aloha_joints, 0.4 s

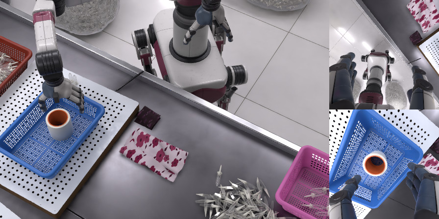R joints 133 76 67 77 -84 -96 -83, 533 -594 198, -1 2 -100, 12 99 2, 108, tips 0 -64 145, 23 62 147, 0 62 147, -23 61 147. L joints 140 6 86 92 125 89 -6, 455 -68 331, 0 0 -100, 0 -100 0, 126, tips 0 76 145, 23 -74 147, 0 -74 147, -23 -74 147. Torso joints 135. Camera 1616 -485 1647, -56 13 -82, 23 97 0
[2.448, 0.098, 1.502, 1.598, 2.181, 1.555, -0.097, 1.00, 0.000, 0.076, 0.145, 0.023, -0.074, 0.147, 0.000, -0.074, 0.147, -0.023, -0.074, 0.147, 2.322, 1.326, 1.174, 1.346, -1.461, -1.681, -1.443, 0.86, 0.000, -0.064, 0.145, 0.023, 0.062, 0.147, 0.000, 0.062, 0.147, -0.023, 0.061, 0.147, 0.135]

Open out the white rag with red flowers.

[2.423, 0.094, 1.481, 1.602, 2.117, 1.516, -0.143, 1.00, 0.000, 0.076, 0.145, 0.023, -0.074, 0.147, 0.000, -0.074, 0.147, -0.023, -0.074, 0.147, 2.251, 1.268, 1.217, 1.410, -1.402, -1.661, -1.028, 0.86, 0.000, -0.065, 0.145, 0.023, 0.062, 0.147, 0.000, 0.061, 0.147, -0.023, 0.062, 0.147, 0.137]
